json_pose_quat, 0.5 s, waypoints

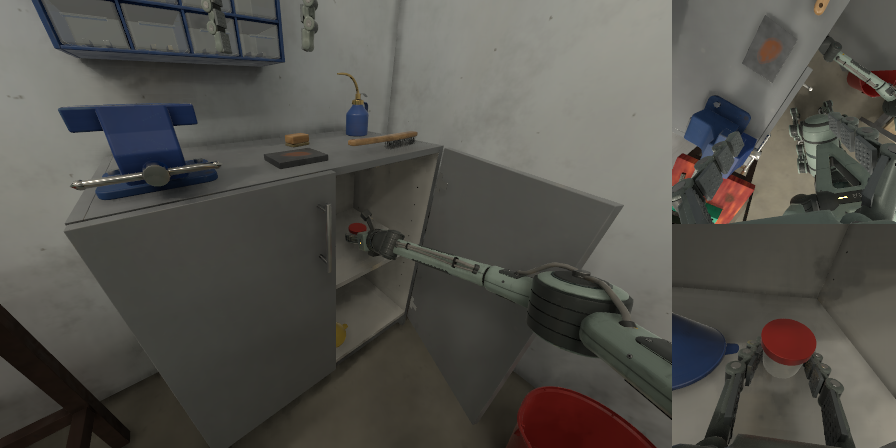R 857 62 48, 80 41 -44, 46 -89 0, 54. L 556 190 542, 0 0 -100, 0 -100 0, 116. Camera 157 16 496, 85 15 -50, 17 -99 0
{"right": {"position": [0.857, 0.062, 0.048], "rotation": [0.124, -0.825, -0.199, -0.515], "gripper": 0.054}, "left": {"position": [0.556, 0.190, 0.542], "rotation": [0.001, 1.000, 0.001, 0.000], "gripper": 0.116}}

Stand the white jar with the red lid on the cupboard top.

{"right": {"position": [0.708, -0.015, 0.146], "rotation": [0.124, -0.824, -0.200, -0.515], "gripper": 0.047}}
